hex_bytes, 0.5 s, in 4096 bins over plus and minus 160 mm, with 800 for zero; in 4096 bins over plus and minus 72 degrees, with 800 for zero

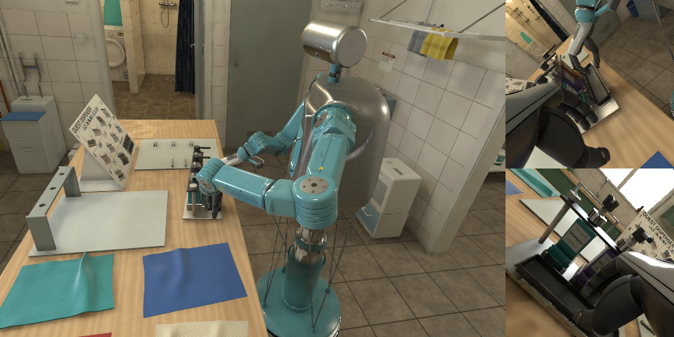R -70 675 1048, -19 98 -3, -97 -20 -14, 19, tips 15 30 124, 21 64 125, 4 64 125. L -76 617 801, 1 100 0, 22 0 -97, 38, tips 15 -20 124, 24 -73 125, 6 -73 125. Base. Camera 740, 4 49 87, 100 -8 0

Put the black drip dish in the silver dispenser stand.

56569666580581A76E9297FE77980080187C8008078808008008008008008008009A9800800800800800800800800800800800800
